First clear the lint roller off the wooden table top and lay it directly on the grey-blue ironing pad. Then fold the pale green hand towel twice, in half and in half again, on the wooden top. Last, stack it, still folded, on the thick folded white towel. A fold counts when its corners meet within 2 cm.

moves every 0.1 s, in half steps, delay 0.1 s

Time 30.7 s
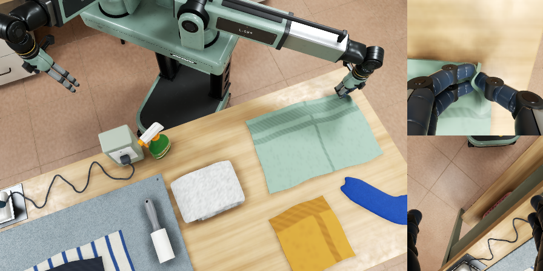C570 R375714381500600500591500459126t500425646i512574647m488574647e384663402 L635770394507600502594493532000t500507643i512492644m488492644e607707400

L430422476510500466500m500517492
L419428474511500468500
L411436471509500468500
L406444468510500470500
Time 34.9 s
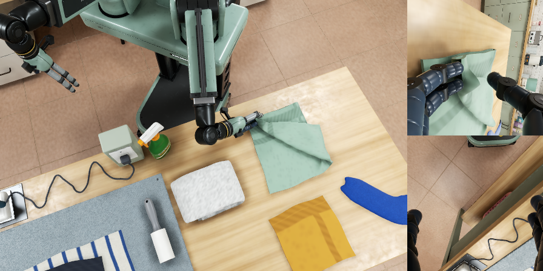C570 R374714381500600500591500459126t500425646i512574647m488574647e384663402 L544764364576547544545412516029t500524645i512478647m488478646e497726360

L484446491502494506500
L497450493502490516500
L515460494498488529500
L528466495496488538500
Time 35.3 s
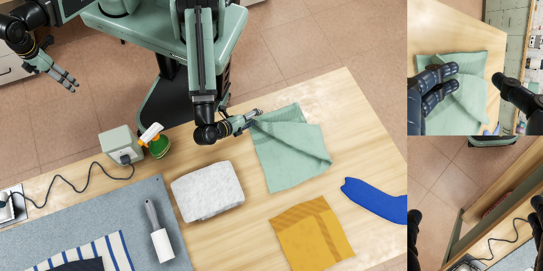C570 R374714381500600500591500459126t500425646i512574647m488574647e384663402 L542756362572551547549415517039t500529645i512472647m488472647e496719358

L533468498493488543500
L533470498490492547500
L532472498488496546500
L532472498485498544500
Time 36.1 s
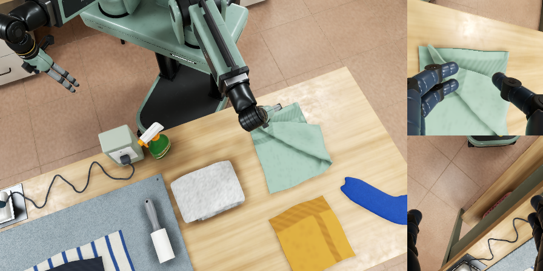C570 R374714381500600500591500459126t500425646i512574647m488574647e384663402 L553748361532585541584454530040t500529645i512472647m488472647e522696359

L578500497463510527500
L597510496458512519500
L608516496457510511500
L621522495463508510500
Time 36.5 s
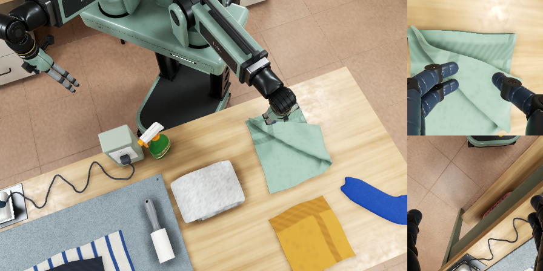C570 R374714381500600500591500459126t500425646i512574647m488574647e384663402 L566749360519596520592475532040t500529645i512472647m488472647e538691367

L628524492472504515500
L630526492482502520500
L624524492487500522500
L598520493491500521500
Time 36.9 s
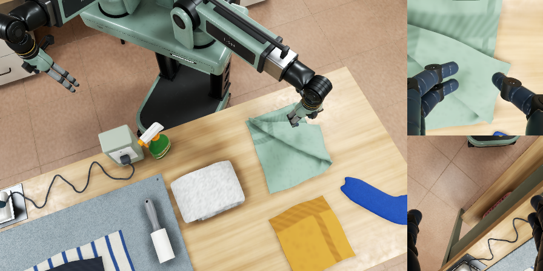C570 R374714381500600500591500459126t500425646i512574647m488574647e384663402 L588753359509599504594490532040t500529645i512472647m488472647e559693373

L571514496493500516500
L540506497
hold
hold
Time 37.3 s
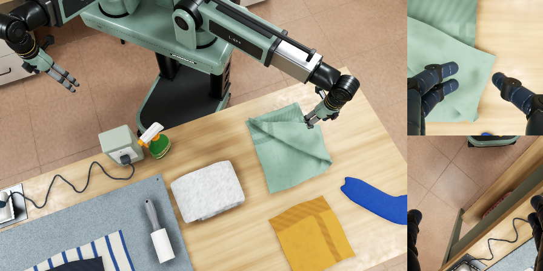C570 R375714381500600500591500459126t500425646i512574647m488574647e384663402 L600756358500600500595500532040t500529645i512472647m488472647e578695372

L498498501500500500500
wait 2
L500502500500494500500t500499500i500501500m500501500
L501504497499488503500
L504510499496480506500
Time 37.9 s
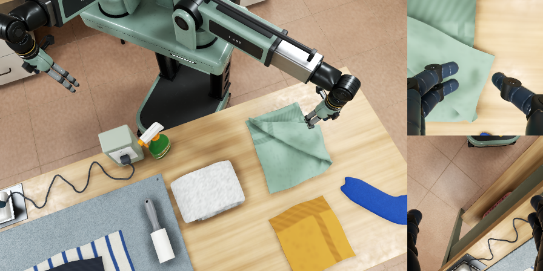C570 R374714381500600500591500459126t500425646i512574647m488574647e384663402 L600756358500600500594500534039t500529645i512472647m488472647e579695373

L504512499494472507500
L504516500495466509500
L504518499495460509500
L506520498494458511500
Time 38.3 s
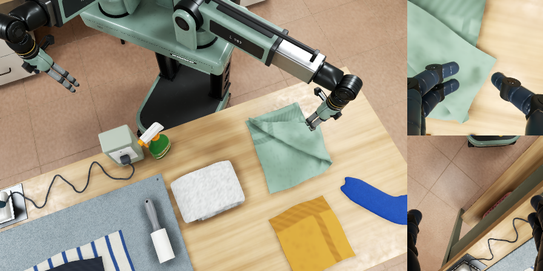C570 R374714381500600500591500459126t500425646i512574647m488574647e384663402 L601759358496600497587505549038t500528645i512473647m488473647e581697373

L506520500493458509500
L506520500493460509500
L504520500493462509500
L504526499495468509500
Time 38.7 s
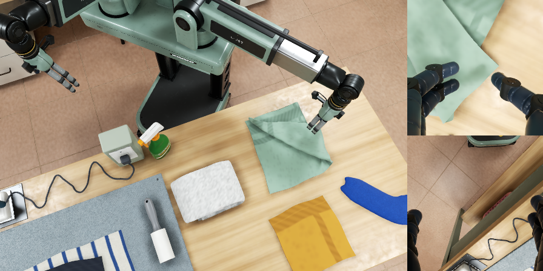C570 R374714381500600500591500459126t500425646i512574647m488574647e384663402 L602763357492599491572512568038t500528645i512473647m488473647e585700376

L502530499496476506500
L500536500497486503500
L500536500
L500526500
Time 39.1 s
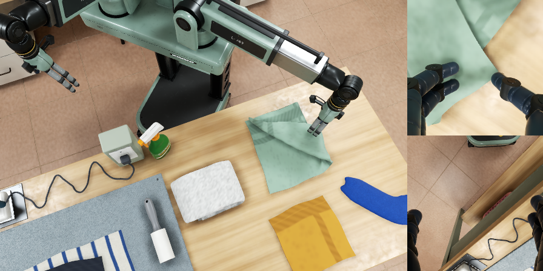C570 R374714381500600500591500459126t500425646i512574647m488574647e384663402 L602768357490599488562516577038t500528645i512473647m488473647e587705377

L499512498
hold
hold
hold
L498500501
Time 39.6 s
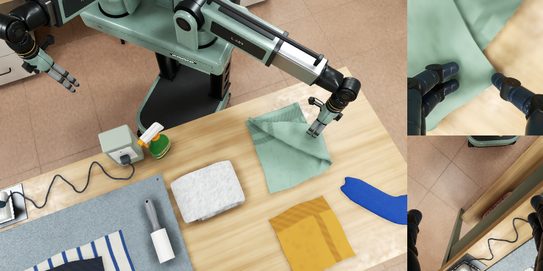C570 R374714381500600500591500459126t500425646i512574647m488574647e384663402 L602771357490599487561516577038t500528645i512473647m488473646e587708378

L497506497
L494514496
L496514495
L497512497
L497512499m500499500
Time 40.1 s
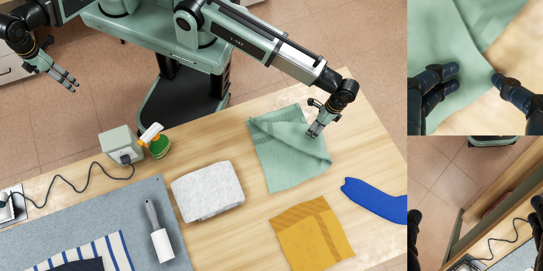C570 R374714381500600500591500459126t500425646i512574647m488574647e384663402 L602772357490599487561516577037t500528645i512473647m488474646e587709377

L497510497
L497508497
Lt500501501m500498501
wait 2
L497508497502500499500t500497500i500503499m500503499
L497506497504500499500t500489497i500510497m500509497
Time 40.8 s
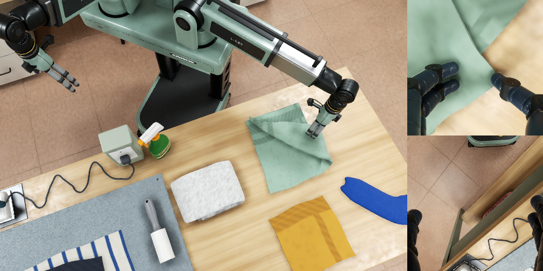C570 R374714381500600500591500459126t500425646i512574647m488574647e384663402 L602773357490599488562516577037t500528645i512473647m488473647e587709377

L497506497503500497500t500479493i500517495m500517495
L497504499502500499500t500473489i500523493m500522493
L501504502498500501500t500478491i500521494m500519494
L501504502497500503500t500486494i500517495m500515495
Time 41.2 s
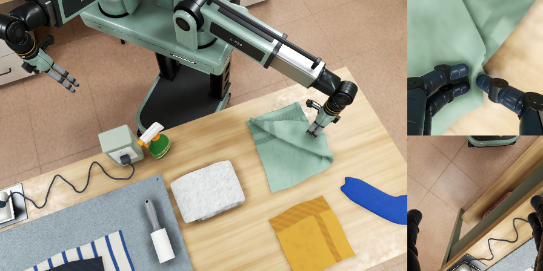C570 R374714381500600500591500458126t500425646i512574647m488574647e384663402 L601773356491599489562514577002t500507638i512487642m488489642e585709376

L501504502493500505500t500487495i500515496m500513496
L501504502492500507500i500516495m500514495
L501506502491500506500t500486493
L501506502495500504500t500485493i500517494m500515494
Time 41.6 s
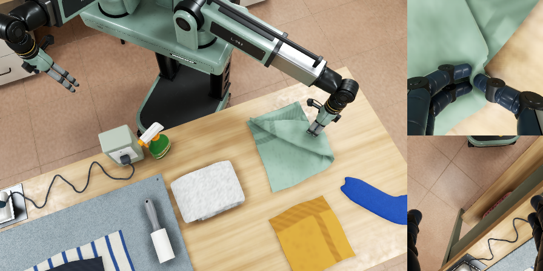C570 R374714381500600500591500459126t500425646i512574647m488574647e384663402 L601773356488598485561519577001t500507640i512488644m488490643e587710378

Lt500484492m500516494
hold
Li500518493m500517493
Lt500483491i500519492
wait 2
L499498498507500495500m500517492
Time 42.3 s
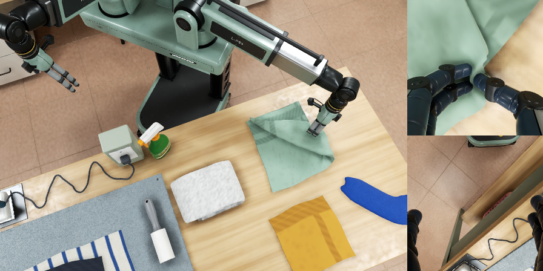C570 R374714381500600500591500459126t500425646i512574647m488574647e384663402 L601773356487598483561521576000t500507641i512488644m488490645e588710379

L496490495512500491500
L491476488519500484500
L486466482524500480500t500482490i500519492m500517492
L479456474527500476500m500517492
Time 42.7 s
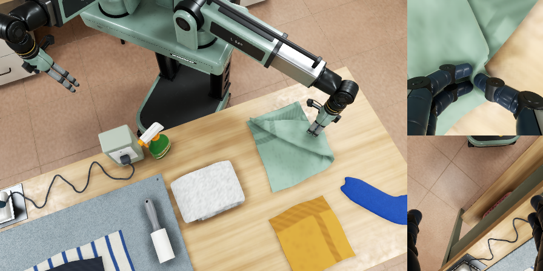C570 R375714381500600500591500459126t500425646i512574647m488574647e384663402 L601771356492599490562512578000t500507641i512489645m488491645e586708376

L472454468529500476500
L468454461529500476500i500519491
L463458454530500477500t500481489
L458462448530500477500i500519491m500517492
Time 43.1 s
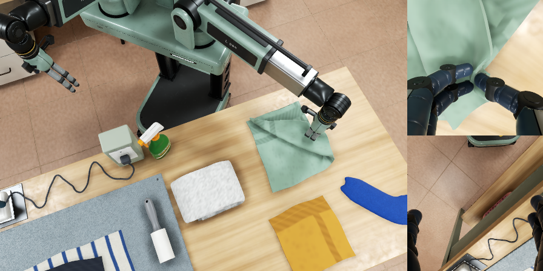C570 R374714381500600500591500459126t500425646i512574647m488574647e384663402 L597764351506600507562490578000t500508642i512489645m488491645e576702364

L454466443530500477500
L448470439529500476500t500480489
L446472435529500476500
L443476432529500476500
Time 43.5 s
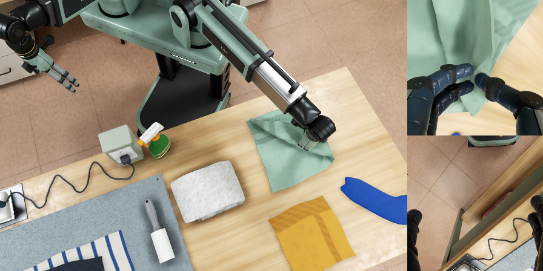C570 R374714381500600500591500459126t500425646i512574647m488574647e384663402 L589758341520595525559469574000t500508642i512490645m488492645e564699348

L444482430530500477500i500519491
L442490430530500477500m500517491
L443496432530500477500t500479488
L444500434530500477500
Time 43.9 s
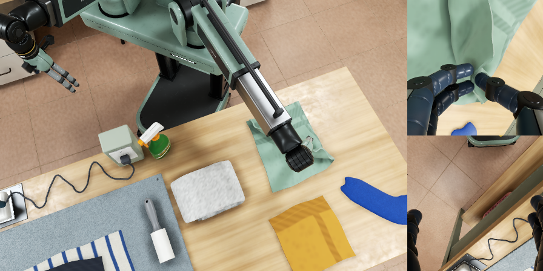C570 R374714381500600500591500459126t500425646i512574647m488574647e384663402 L580755330532586541553448567000t500508642i512490645m488492645e550701330

L446506435529500476500m500517492
L450510438529500476500
L453518441528500478500
L454530443521500483500
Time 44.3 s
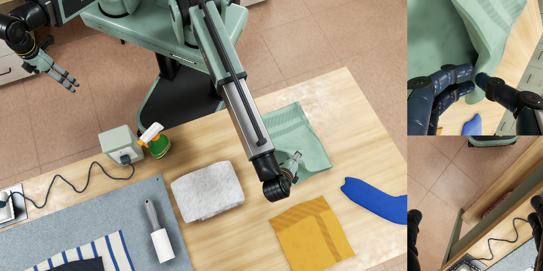C570 R374714381500600500591500459126t500425646i512574647m488574647e384663402 L572756319543572554545430556000t500509643i512490645m488493644e538708312

L455544445513500490500
L463550456507500495500
L474546472
L486530486
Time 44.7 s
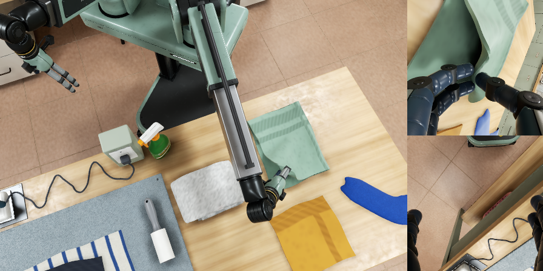C570 R374714381500600500591500459126t500425646i512574647m488574647e384663402 L565763310548564560540423550000t500509643i512490645m488493644e530719298

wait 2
L500500500
hold
L500498500
hold
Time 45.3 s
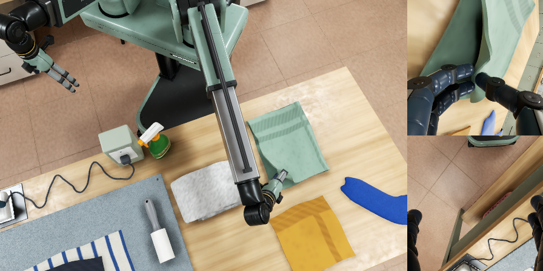C570 R374714381500600500591500459126t500425646i512574647m488574647e384663402 L564767309548564560540423550000t500509643i512490645m488493644e528722296

L498498501
L493500498
L490502497t500479488i500518492m500516492
Lt500488494i500510496m500507496
Lt500503500i500497500m500495500
